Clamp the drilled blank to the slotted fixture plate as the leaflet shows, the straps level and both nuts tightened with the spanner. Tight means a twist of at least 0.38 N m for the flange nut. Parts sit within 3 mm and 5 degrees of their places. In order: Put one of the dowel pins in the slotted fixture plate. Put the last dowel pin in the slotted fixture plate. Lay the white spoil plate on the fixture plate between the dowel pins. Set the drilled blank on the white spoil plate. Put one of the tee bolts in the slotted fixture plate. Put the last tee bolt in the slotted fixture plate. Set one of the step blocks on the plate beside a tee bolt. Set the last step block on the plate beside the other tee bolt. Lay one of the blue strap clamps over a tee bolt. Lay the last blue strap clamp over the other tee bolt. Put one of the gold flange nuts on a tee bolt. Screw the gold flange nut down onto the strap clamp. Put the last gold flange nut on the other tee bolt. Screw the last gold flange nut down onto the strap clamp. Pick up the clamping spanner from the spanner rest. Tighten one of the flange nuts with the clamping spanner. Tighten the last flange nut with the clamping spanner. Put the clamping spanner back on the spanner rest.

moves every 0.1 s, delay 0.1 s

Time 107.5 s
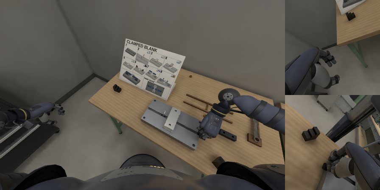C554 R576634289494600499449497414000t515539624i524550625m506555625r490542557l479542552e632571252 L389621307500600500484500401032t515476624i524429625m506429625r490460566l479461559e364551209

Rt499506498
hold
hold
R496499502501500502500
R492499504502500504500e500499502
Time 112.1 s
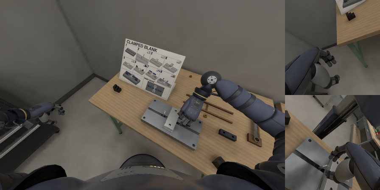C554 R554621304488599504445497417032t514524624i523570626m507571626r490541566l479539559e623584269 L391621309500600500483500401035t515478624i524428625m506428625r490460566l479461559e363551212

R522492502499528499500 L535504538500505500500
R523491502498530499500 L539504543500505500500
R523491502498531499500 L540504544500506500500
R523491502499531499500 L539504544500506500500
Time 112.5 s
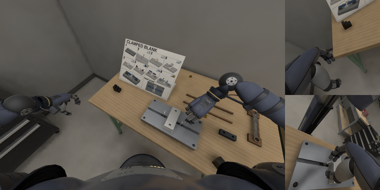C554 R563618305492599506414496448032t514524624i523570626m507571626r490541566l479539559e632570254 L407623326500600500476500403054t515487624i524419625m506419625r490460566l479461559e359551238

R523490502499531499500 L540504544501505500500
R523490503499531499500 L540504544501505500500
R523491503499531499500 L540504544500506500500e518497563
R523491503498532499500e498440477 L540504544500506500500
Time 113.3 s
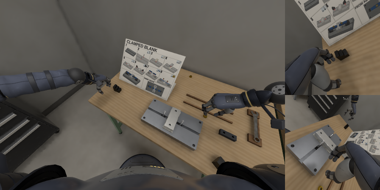C554 R583609307500600505408498539032t514524624i523570626m507571626r490541566l479539559e633525233 L442627364500600500460499408054t515487624i524418625m506418625r490460566l479461559e377551290

R523491503499531501500 L529503532501504500500
R523490503498531501500 L519502522501503500500
R523490502498531501500 L509501511
R522490501499530500500 L502500503
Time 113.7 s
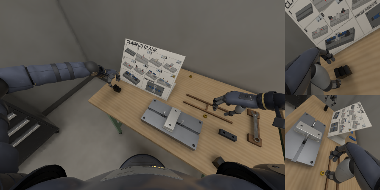C554 R592606308500600503432498573032t514524624i523570626m507571626r490541566l479539559e628515228 L451628374499600500456500410054t515487624i524418625m506418625r490460566l479461559e386552298

R522491501499531500500
R522491503498530501500
R519492503498524501500
R514494502499518500500
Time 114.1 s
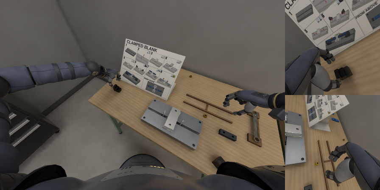C554 R602602309500600500470500595032t514524624i523570626m507571626r490541566l479539559e620500229 L451628374500600501456500410054t515487624i524418625m506418625r490460566l479461559e387552299

R507497501500510500500
R502499500
hold
hold
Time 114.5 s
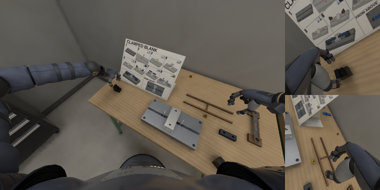C554 R604601309499600500482500598032t514524624i523570626m507571626r490541566l479539559e616494232 L451628374500600501456500410054t515487624i524418625m506418625r490460566l479461559e387552299

L499512500499499500500
L499523499
L499525499
L500521500e504509502
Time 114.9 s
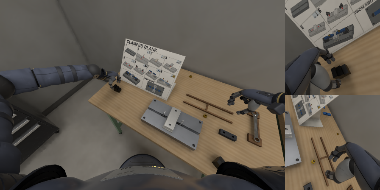C554 R604601309499600500482500598032t514524624i523570626m507571626r490541566l479539559e616494232 L451636374500600499457499410054t515487624i524418625m506418625r490460566l479461559e388556300

L500518500e504508502
L500516499e503506502
L500510500
hold
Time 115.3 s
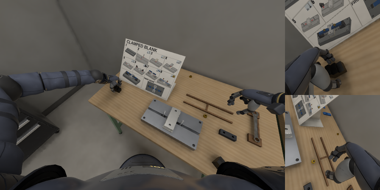C554 R604600309499600500482500598032t514524624i523570626m507571626r490541566l479539559e615494232 L451642374500600500457499410054t515487624i524418625m506418625r490460566l479461559e389558301

L500499500
hold
Lt500495500i500504500m500504500
Lt500494500i500505500
Li500505500m500504500
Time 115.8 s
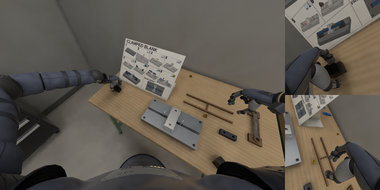C554 R604600309499600500482500598032t514524624i523570626m507571626r490541566l479539559e615494232 L451642374500600500457500410050t515485624i524420625m506420625r490460566l479461559e389558301

Lt500496500i500505500m500504500
Lt500497500i500504500m500504500
Lt500497500i500504500m500504500
Lt500497500i500504500m500504500
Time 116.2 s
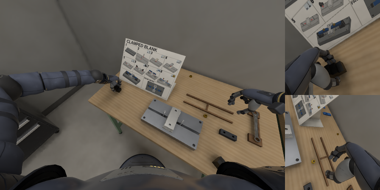C554 R604600309499600500482500598032t514524624i523570626m507571626r490541566l479539559e615494232 L451642374500600500457500410040t515481624i524426625m506425625r490460566l479461559e389558301

Lt500497500i500504500m500504500
Lt500497500i500504500m500504500
Lt500497500i500504500m500504500
Lt500497500i500499500m500504500
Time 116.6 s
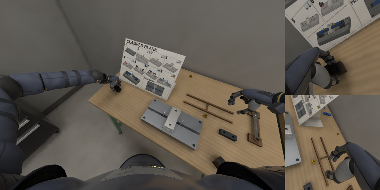C554 R604600309499600500482500598032t514524624i523570626m507571626r490541566l479539559e615494232 L451642374500600500457500410032t515477624i524430625m506430625r490460566l479461559e389558301

Lt500497500m500499500
Li499502500m500501500
Lt501487497i499508499m500507498r500499498l500499498
Lt502477493i498513497m499513496r500500497l500500497
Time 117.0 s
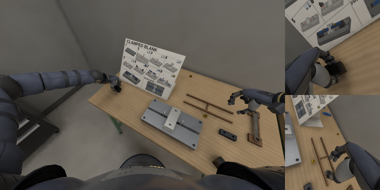C554 R604600309499600500482500598032t514524624i523570626m507571626r490541566l479539559e615494232 L451642374500600500457500410030t515475624i524430625m506430625r490460566l479461559e389558301

Lt502474491i498514496m499514495l501500497
Lt502473491i498515496m499515495r500500497l501499497
L500498500r500500497l501499497
L499491500
L500481499i499514496r500500497l500500498
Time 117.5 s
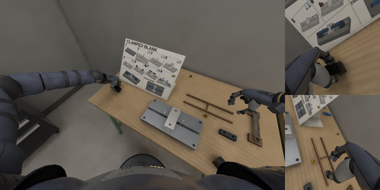C554 R604600309499600500482500598032t514524624i523570626m507571626r490541566l479539559e615494232 L451641374500600499457499410026t515474624i523433625m506432625r491460561l479460555e389558301

L505467497
L512460492r500499497l500500498
L527466481500502500500
L540480471500503500500e504491504
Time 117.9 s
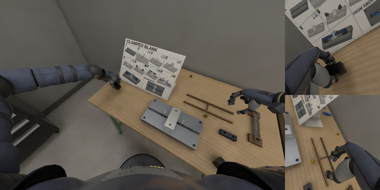C554 R604600309499600500482500598032t514524624i523570626m507571626r490541566l479539559e616494232 L454628371500600500457500410026t515474624i524433625m506433625r491460558l479460552e387552299

L547491466500503500500i498513496m500513494r499499499l500499499e511499509
L548496465e517503513
L548499465499502500500e520504515
L548500465499502500500r500499499l500499499e523508516
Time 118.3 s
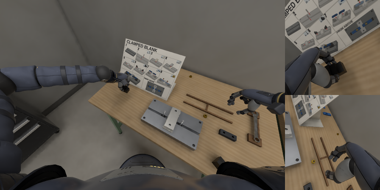C554 R604601309499600500482500598032t514524624i523570626m507571626r490541566l479539559e616495232 L474626357500600500454500411026t515474624i523433625m506433625r490459557l479459551e393553304

L548498465500502500500e527507517
L548498465500503500500e529507517
L547499465e534509517
L547500465500502500500e538508517
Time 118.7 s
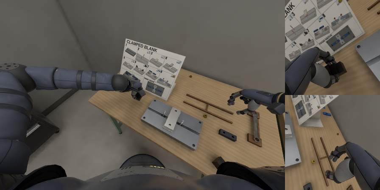C554 R604601309499600500482500598032t514524624i523570626m507571626r490541566l479539559e616494232 L494626342499600499450499413026t515474624i523433625m506433625r490458556l478458551e406557312

L546501466500502500500e540510515
L543504468499502500500e541513512
L533508476e533511508
L520512484500501500500e522510504
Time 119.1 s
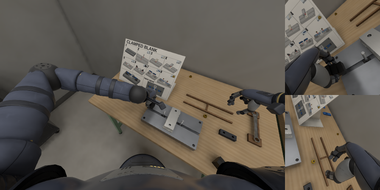C554 R604601309499600500482500598032t514524624i523570626m507571626r490541566l479539559e615494232 L513627328499600499448499415026t515474624i523433625m506433625r490458556l478458551e423562317

L508508493
hold
hold
L500498500
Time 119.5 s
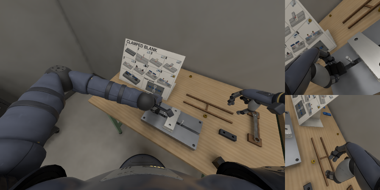C554 R604601309499600500482500598032t514524624i523570626m507571626r490541566l479539559e616494232 L517631325499600499448499415026t515474624i523433625m506433625r490458556l478458551e426563317

L501499500500500499500
L500502500499500498500
L499505500497499498500
L499506500497499498500
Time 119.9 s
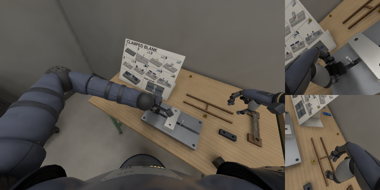C554 R604601309499600500482500598032t514524624i523570626m507571626r490541566l479539559e615494232 L517631325501600498448499415026t515474624i523433625m506433625r490458556l478458551e424565317

L500505500
hold
hold
hold
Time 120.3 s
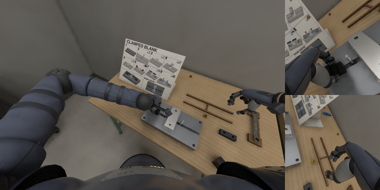C554 R604601309499600500482500598032t514524624i523570626m507571626r490541566l479539559e616494232 L517633325502600496448498414026t515474624i523433625m506433625r490458556l478458551e424566316

L500500500t501486496i499507498m500507498
Lt501500500i500501500m500501500
Lt500501500i500498500m500498500
Lt500502500i500497500m500497500
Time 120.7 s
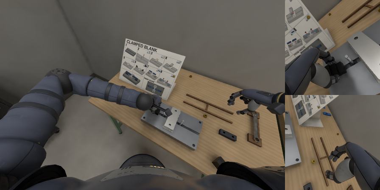C554 R604601309499600500482500598032t514524624i523570626m507571626r490541566l479539559e616494232 L517633325502600496448498414030t515476624i524432625m506432625r490458556l478458551e424566316

Lt500503500i500496500m500496500
Lt500508500i500492500m500492500r500501502l500501501
Lt500509500i500492500m500492500r500502506l500502505
Lt500506500i500494500r500501505l500501504
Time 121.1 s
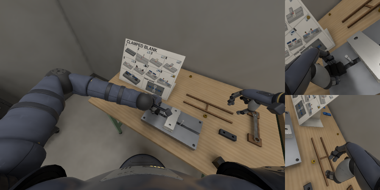C554 R604601309499600500482500598032t514524624i523570626m507571626r490541566l479539559e616494232 L517633325502600496448498414044t515483624i523424625m506424625r490459558l478460552e424566316

Ll501502504
Lm500499500r500500502l501501504
L500495500r500500502l501501504
L500485499r500500502l500499503
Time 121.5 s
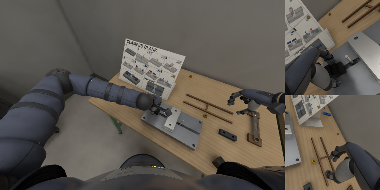C554 R604601309499600500482500598032t514524624i523570626m507571626r490541566l479539559e616494232 L517633325502600496448498414049t515485624i524422625m506421625r490460562l479461558e424566316

L500479500r500500502l500500502
L499481500r500500502l500500501e499486502
L499487500r500500502
L500494500r500500502
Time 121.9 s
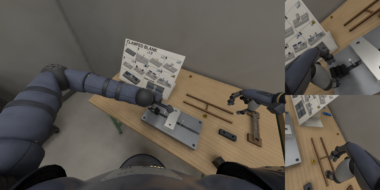C554 R604601309499600500482500598032t514524624i523570626m507571626r490541566l479539559e616494232 L517625325502600496448498414049t515485624i524422625m506421625r490460565l479461559e424561317

L500498500
R500500500
hold
L490498501
L473494504500498500500
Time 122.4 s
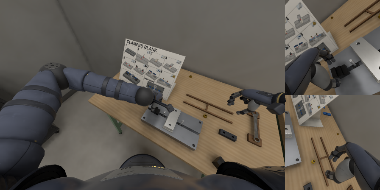C554 R604601309499600500482500598032t514524624i523570626m507571626r490541566l479539559e616495232 L517625325502600496448498414049t515485624i524422625m506421625r490460566l479461560e422560317

L457490506501496500500e460488489
L446488507501495500500e449486482
Re500499500 L441487507500495500500e445485476
L440487507500496501500e445484470
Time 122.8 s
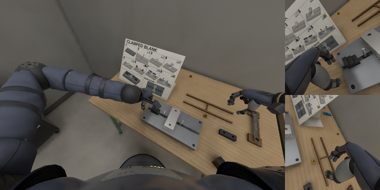C554 R604601309499600500482500598032t514524624i523570626m507571626r490541566l479539559e616495232 L497621328503600497453499412049t515485624i524422625m506421625r490460566l479461560e402555309

L441488505500496501500e448486465
L441487502500495501500e449488459
L440488497500495501500e451490453
L440488494500495500500e454491447
